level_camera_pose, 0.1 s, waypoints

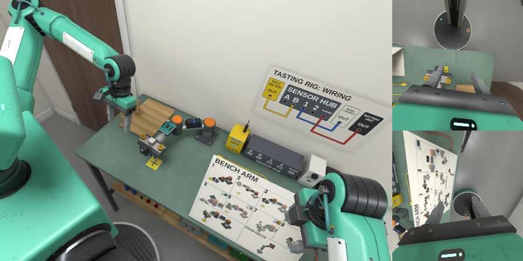R 289 513 139, -1 100 -1, -13 -1 -99, 70. L -222 570 504, -14 97 -21, -83 0 55, 70. Base. Camera 880, 8 76 65, 99 -10 0
R572628285499600499487499401070 L444642376486597479417500555070 B500500500

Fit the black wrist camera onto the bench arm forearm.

done
